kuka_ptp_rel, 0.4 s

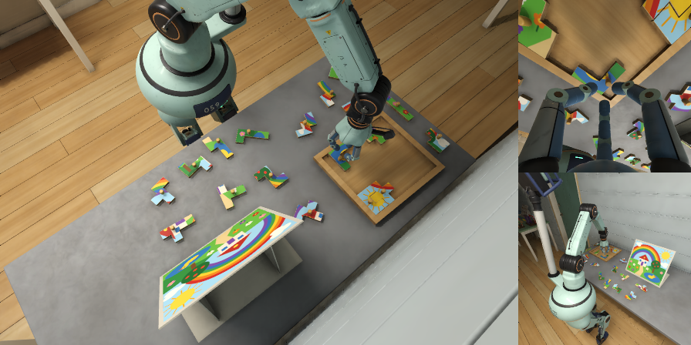R joints -21 36 98 -5 38 108, 461 188 76, -1 -1 -100, 12 -99 1, 26, tips 0 -21 147, 18 10 146, -18 10 147. Torso joints 255. Base. Camera 681 -294 932, -34 25 -91, 63 78 -2

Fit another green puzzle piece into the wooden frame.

PTP_REL {A1 -4.60, A2 -1.00, A3 -0.44, A4 -0.29, A5 1.57, A6 18.81}
GRIP(25.8)
